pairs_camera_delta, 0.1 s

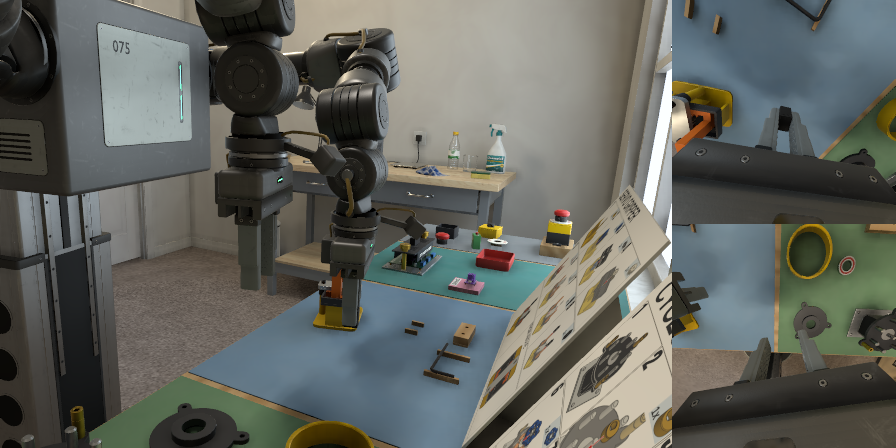R -88 54 553, -4 97 23, -20 22 -96, 40. L 22 131 712, -4 97 22, -20 21 -96, 15. Base. Camera 361, 4 -97 -23

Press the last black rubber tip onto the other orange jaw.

R: position x=+0 y=+0 z=+0 grip=+1 | L: position x=+0 y=-34 z=+2 rotation rx=+0.1 ry=+0.0 rz=+0.1 grip=-15 | base forward=+0 left=+0 turn_left=+0.0
